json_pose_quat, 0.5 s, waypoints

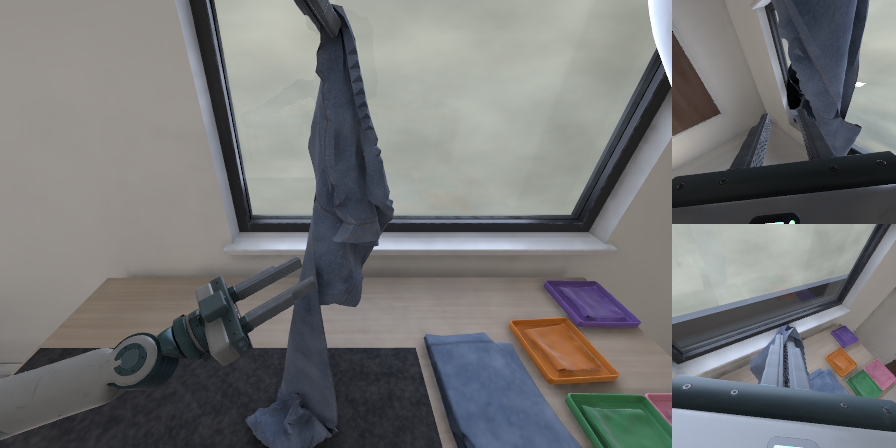R 660 14 843, 67 -47 -58, -57 -82 0, 4. L 514 63 478, 49 -84 21, 85 52 10, 44. Base. Head 0 32. Camera 147 3 809, 85 0 -53, 0 -100 0
{"right": {"position": [0.660, 0.014, 0.843], "rotation": [0.138, 0.848, -0.265, 0.437], "gripper": 0.004}, "left": {"position": [0.514, 0.063, 0.478], "rotation": [0.694, 0.341, 0.527, -0.352], "gripper": 0.044}, "base": [0.000, 0.000, 0.000], "head": [0.000, 0.551]}

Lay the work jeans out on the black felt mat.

{"right": {"position": [0.659, 0.014, 0.845], "rotation": [0.139, 0.847, -0.265, 0.440], "gripper": 0.006}, "left": {"position": [0.521, 0.062, 0.488], "rotation": [0.734, 0.259, 0.510, -0.367]}, "head": [0.000, 0.553]}
